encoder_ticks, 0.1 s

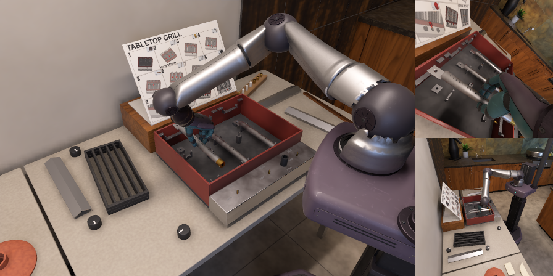R joints 33 84 63 85 -93 99 162, 534 -68 153, 0 0 -100, -37 -93 0, 16, tips 15 32 124, 23 63 125, 5 63 125, -10 43 56, -22 41 51. Torso joints 864. Base. Camera 101 617 833, 39 -67 -64, -86 -51 1
2428,3006,2766,3017,988,3175,3888,16,15,32,124,23,63,125,5,63,125,-10,43,56,-22,41,51,864,0,0,2048

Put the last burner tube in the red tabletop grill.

2420,3029,2746,3003,972,3150,3883,1,16,61,112,21,48,119,5,48,118,-10,43,56,-21,41,52,864,0,0,2048
